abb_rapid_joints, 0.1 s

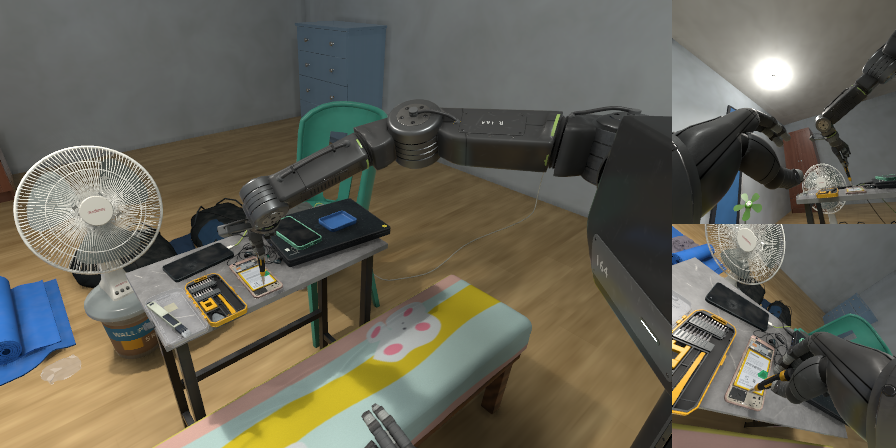R joints 89 23 -115 54 64 -76 101, 672 -297 105, -3 -7 -100, 47 -88 5, 6, tips 12 30 104, 19 48 105, 5 49 105, -8 36 46, -19 35 42. L joints -8 42 -37 109 26 38 25, 399 83 110, 53 -82 -19, -42 -7 -90, 41, tips 12 -13 105, 20 -66 106, 5 -66 105, -8 -34 55, -18 -33 50. Torso joints 551. Camera 416 414 602, 11 -86 -50, -99 -12 0
T_ROB_R: MoveAbsJ [89.4,23.5,-115.4,53.8,64.3,-76.3,101.4], vmax, fine, tool0;
T_ROB_R: g_MoveTo 6.3;
T_ROB_R: Set_thumb [12.1,29.8,104.0];
T_ROB_R: Set_index [19.4,48.2,104.9];
T_ROB_R: Set_middle [4.9,49.1,104.7];
T_ROB_R: Set_ring [-8.1,36.0,46.4];
T_ROB_R: Set_little [-18.5,34.8,42.3];
T_ROB_L: MoveAbsJ [-8.5,41.8,-37.5,109.0,26.1,37.9,25.3], vmax, fine, tool0;
T_ROB_L: g_MoveTo 40.7;
T_ROB_L: Set_thumb [12.4,-12.6,104.7];
T_ROB_L: Set_index [19.8,-65.8,105.5];
T_ROB_L: Set_middle [5.1,-66.2,105.2];
T_ROB_L: Set_ring [-8.4,-33.9,55.2];
T_ROB_L: Set_little [-18.0,-33.0,49.7];
Set_torso [550.8];

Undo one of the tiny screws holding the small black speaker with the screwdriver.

T_ROB_R: MoveAbsJ [89.0,23.3,-115.4,53.5,64.2,-76.0,101.5], vmax, fine, tool0;
T_ROB_R: g_MoveTo 0.0;
T_ROB_R: Set_thumb [12.6,42.4,99.3];
T_ROB_R: Set_index [18.2,43.3,103.1];
T_ROB_R: Set_middle [4.7,41.2,101.0];
T_ROB_R: Set_ring [-8.2,35.3,47.1];
T_ROB_R: Set_little [-18.3,34.8,42.2];
T_ROB_L: Set_thumb [12.4,-12.7,104.7];
T_ROB_L: Set_ring [-8.4,-33.7,55.2];
T_ROB_L: Set_little [-17.5,-33.1,48.9];
